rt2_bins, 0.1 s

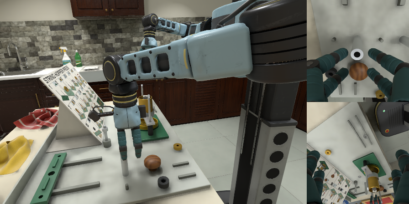R 379 -294 249, 9 24 -97, -94 35 0, 112, tips 18 -66 131, 19 66 131, -19 66 131, -19 -66 131. L 452 261 93, 0 0 -100, 16 -99 0, 30, tips 18 23 131, 19 -23 131, -19 -23 131, -19 23 131. Base. Camera 398 680 377, -3 -94 -34, -100 5 -4

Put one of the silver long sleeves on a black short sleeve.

0 128 128 128 128 128 128 0 128 128 128 128 128 128 128 128 128 128 128 128 128 128 128 128 128 128 207 128 128 128 128 128 128 128 127 128 128 128 128 128 128 128
